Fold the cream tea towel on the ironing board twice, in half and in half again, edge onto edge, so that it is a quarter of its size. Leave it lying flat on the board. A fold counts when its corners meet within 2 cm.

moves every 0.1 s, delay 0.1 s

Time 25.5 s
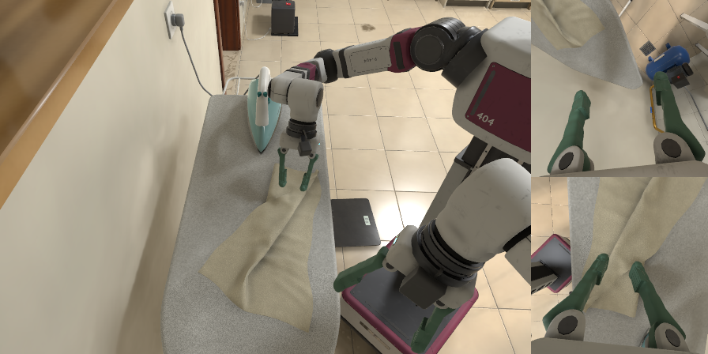C549 R514674392488590457404500527036e541640471 L535621295468594492578521441100e604598311

R462494465493507503500
R462501464493507503500
R463507464493507503496
R464511464494507503500
R464513465494507503494
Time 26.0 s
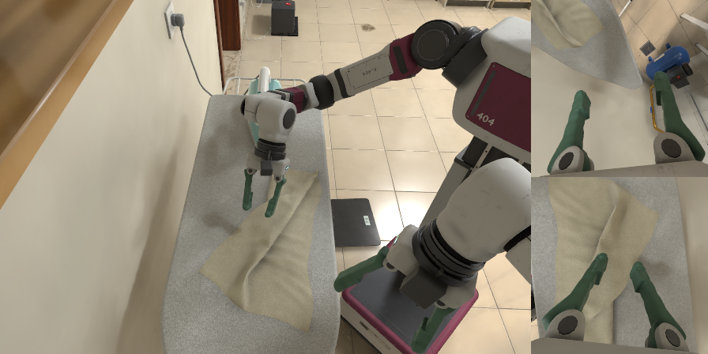C549 R493673373479583448408501539038e536646450 L535621295468594492578521441100e604598311

R464514465494507503500
R465514465494508503500
R465514466494508503497
R467513468495507503496
R474511474496505503500
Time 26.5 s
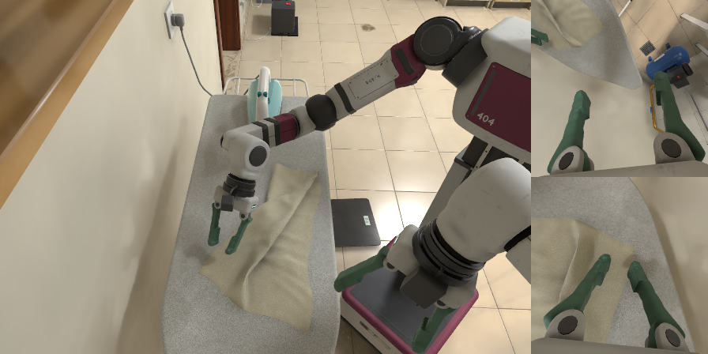C549 R473681354470576443414503550028e533645428 L535621295468594492578521441100e604598311

R482508482497504503500
R491504492
hold
R500501501
hold
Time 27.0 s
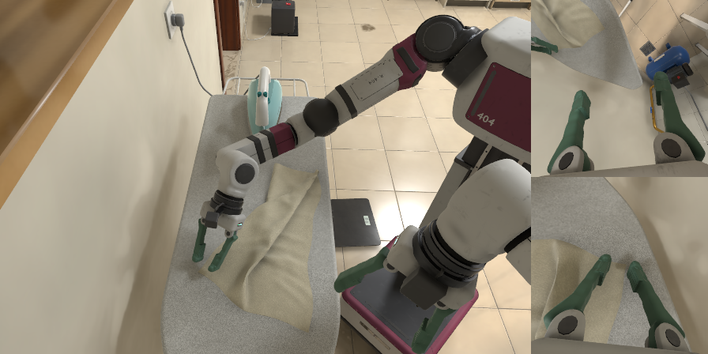C549 R466683347465573442416503554028e531640417 L535621295468594492578521441100e604598311

R499502500
R498508500
R496514500
R497513500
R499508500
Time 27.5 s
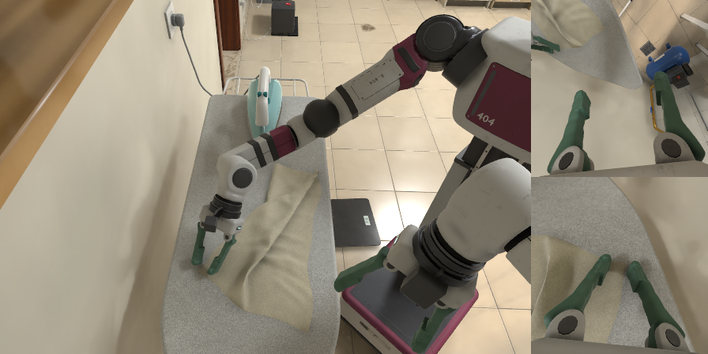C549 R465688347465573442416503554028e531639416 L535621295468594492578521441100e604598311

R500504500
hold
hold
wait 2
R500503500
hold
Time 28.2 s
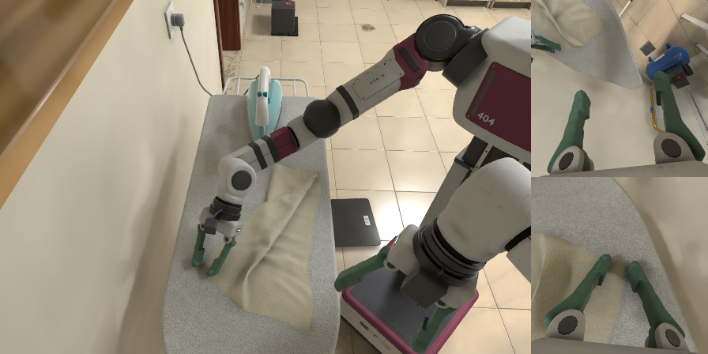C549 R465689347465573442416502554028e531639414 L535621295468594492578521441100e604598311

hold
R499504500
hold
R500504499500500500473
R502504498
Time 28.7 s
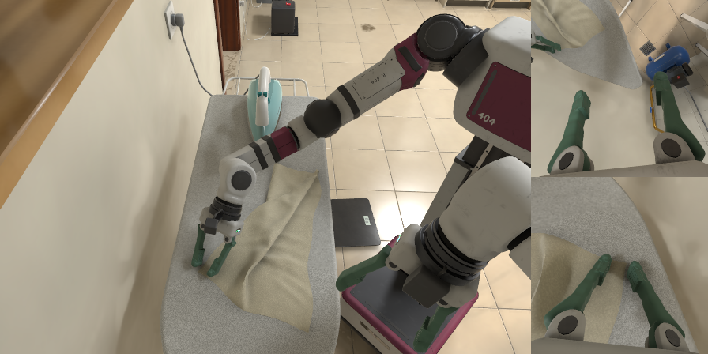C549 R465689347465573442416502554027e531639414 L535620295468594492578522441100e604598311

R503504497
R505503497
R504503497
R504503497
R504503498
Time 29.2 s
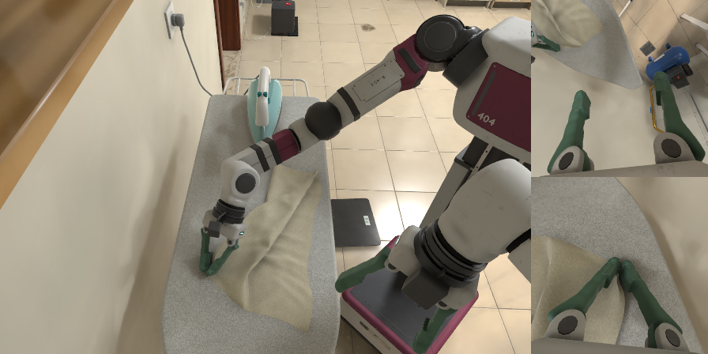C549 R467689345465573441416503554002e532640415 L535621295468594492578522442100e604598311

hold
R502503499501500499500
hold
R501503500
hold
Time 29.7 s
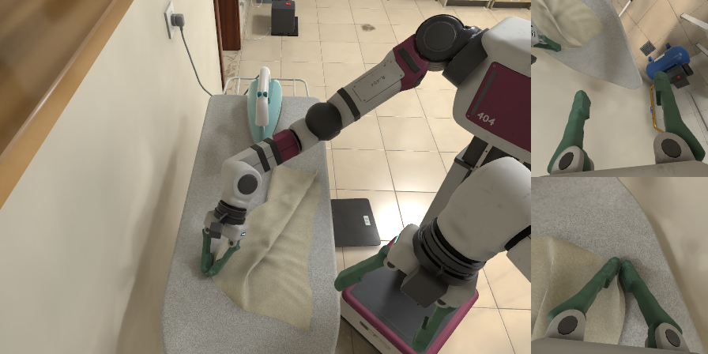C549 R467689345465573442416502554001e533641414 L535621295468594492578521441100e604598311

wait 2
R505490498500499499500
R509476495501498499500
R512466493501496499500
R517464492501495498500
R522466489502495498500
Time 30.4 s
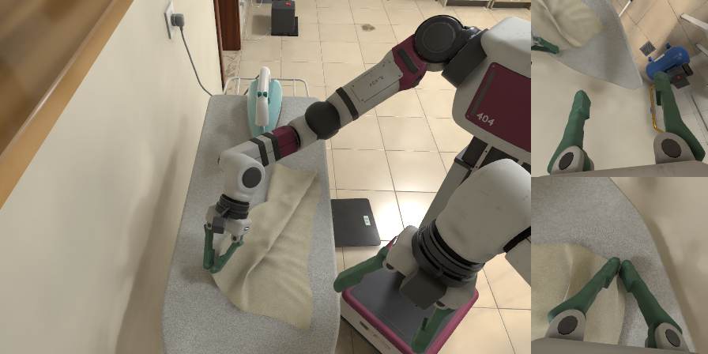C549 R471680343467574441414503551001e532641417 L535621295468595492578521442100e604598311

R526470486503494499500
R531477483503493499500
R534483482503493499500
R536489481504492499500
R537495481504492498500
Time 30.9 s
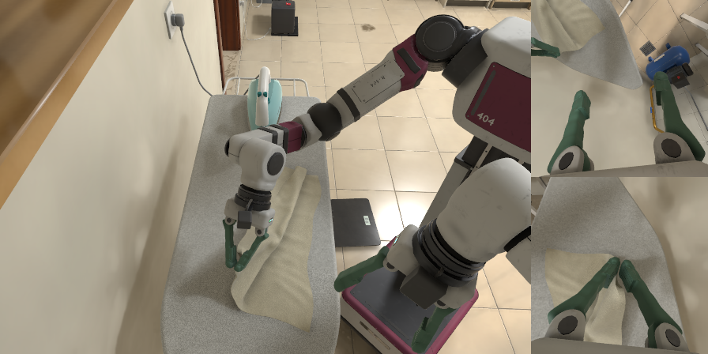C549 R486666335475577442409502542001e533641413 L535621295468595492578521441100e604598311

R537504481504492498500
R535512481503492499500
R533517483503493499500
R530519485503494499500
R524520488502494500500
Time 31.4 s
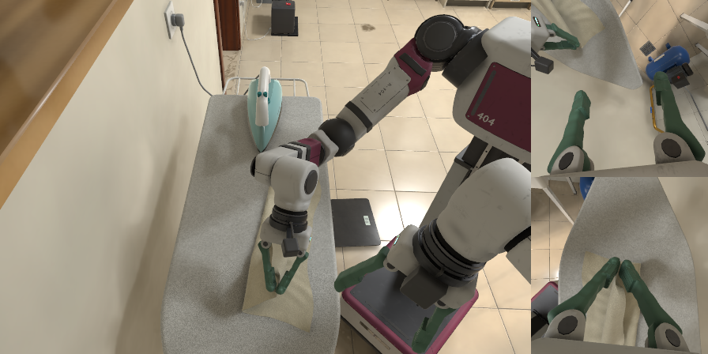C549 R505669324485582445404502528001e540645404 L535621295468595492578521441100e604598311

R519520491500495500500
R516521492499496500500
R514522493500497500500
R512520494500497500500
R511517495500497500500
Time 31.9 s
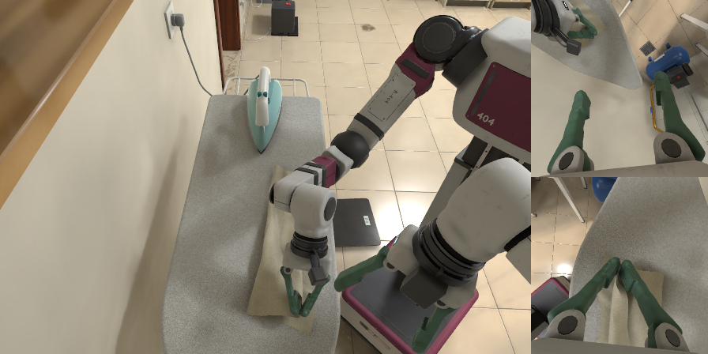C549 R516681319490583445402501520001e548651401 L535621295468594492578521441100e604598311

R507510497
R502503499
hold
hold
hold
hold
